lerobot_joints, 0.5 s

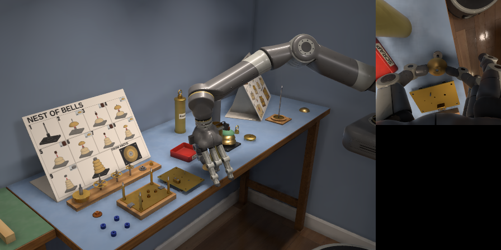R joints -39 62 33 61 -57 86 -122, 459 546 34, -4 -13 -99, -97 23 1, 36, tips 0 -34 158, 30 100 173, 0 26 160, -30 106 172. Torso joints 755. Camera -372 1380 701, 69 -61 -39, -66 -75 0
{"j1.pos": -38.8, "j2.pos": 61.8, "j3.pos": 32.6, "j4.pos": 61.2, "j5.pos": -57.3, "j6.pos": 86.4, "j7.pos": -121.7, "grip.pos": 24, "thumb_x.pos": 0.0, "thumb_y.pos": -33.5, "thumb_z.pos": 157.8, "index_x.pos": 30.3, "index_y.pos": 100.2, "index_z.pos": 173.3, "middle_x.pos": 0.0, "middle_y.pos": 25.8, "middle_z.pos": 159.8, "ring_x.pos": -30.3, "ring_y.pos": 105.6, "ring_z.pos": 171.7, "t1.pos": 754.7}

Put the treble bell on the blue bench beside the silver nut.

{"j1.pos": -42.0, "j2.pos": 66.2, "j3.pos": 30.1, "j4.pos": 55.1, "j5.pos": -59.0, "j6.pos": 91.5, "j7.pos": -124.6, "grip.pos": 14, "thumb_x.pos": 0.0, "thumb_y.pos": -32.5, "thumb_z.pos": 157.8, "index_x.pos": 30.3, "index_y.pos": 100.0, "index_z.pos": 173.4, "middle_x.pos": 0.0, "middle_y.pos": 23.8, "middle_z.pos": 159.8, "ring_x.pos": -30.3, "ring_y.pos": 107.6, "ring_z.pos": 170.7, "t1.pos": 754.8}
